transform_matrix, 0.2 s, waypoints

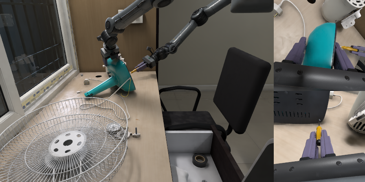R 618 135 73, 52 75 -40, 85 -48 21, 12. L 692 327 166, 43 -49 -76, -48 -84 27, 60. Base. Camera -49 1216 461, 49 -78 -40, -85 -52 -3
right matrix: 0.040 0.852 0.523 0.618 0.453 -0.482 0.750 0.135 0.891 0.206 -0.405 0.073; gripper: 0.012
left matrix: 0.767 -0.477 0.429 0.692 -0.249 -0.837 -0.487 0.327 0.591 0.267 -0.761 0.166; gripper: 0.060
base: 0.000 0.000 0.000

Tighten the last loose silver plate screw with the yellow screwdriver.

right matrix: 0.043 0.854 0.519 0.615 0.448 -0.481 0.754 0.131 0.893 0.199 -0.403 0.071; gripper: 0.000
left matrix: 0.777 -0.485 0.401 0.686 -0.247 -0.821 -0.514 0.322 0.579 0.301 -0.758 0.156; gripper: 0.024
